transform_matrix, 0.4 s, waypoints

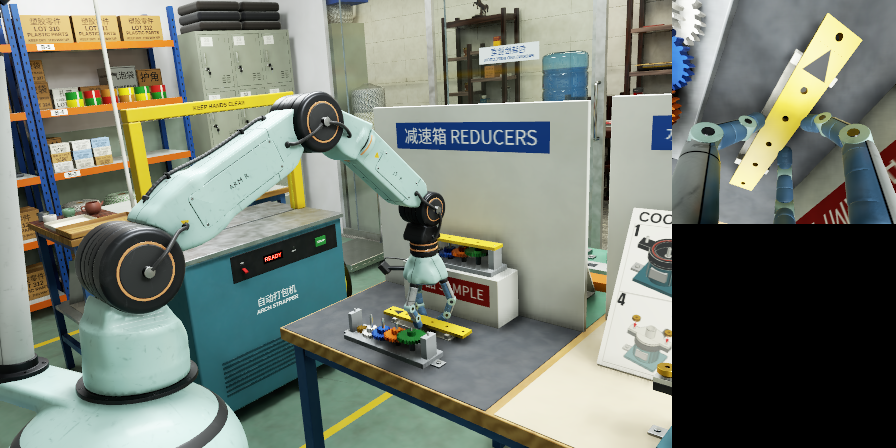R 556 -219 22, 0 0 -100, 95 -32 0, 42, tips 0 -32 147, 24 15 146, -24 15 146. Base. Camera -543 -629 553, 84 48 -25, 47 -88 -9
matrix: 0.318 0.948 0.004 0.556 0.948 -0.318 0.004 -0.219 0.005 0.002 -1.000 0.022; gripper: 0.042; thumb: 0.000 -0.032 0.147; index: 0.024 0.015 0.146; middle: -0.024 0.015 0.146
base: 0.000 0.000 0.000

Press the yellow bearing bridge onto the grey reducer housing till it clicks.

matrix: 0.326 0.945 0.005 0.556 0.945 -0.326 0.004 -0.219 0.005 0.003 -1.000 0.028; gripper: 0.025; thumb: 0.000 -0.024 0.145; index: 0.018 0.010 0.144; middle: -0.017 0.010 0.144
